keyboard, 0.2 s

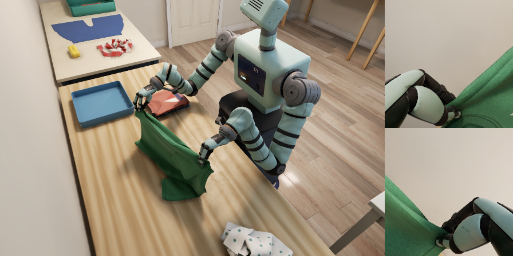R -216 656 792, -37 86 -34, -64 -50 -58, 1, tips 13 28 105, 18 41 105, 3 42 107. L 41 656 517, -38 86 -34, 63 51 59, 0, tips 12 -29 105, 18 -42 105, 3 -42 106. Base. Camera 851, 1 69 72, 100 -1 0

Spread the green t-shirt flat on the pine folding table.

R> d11 f18 w11 x1 L> d12 f18 w11
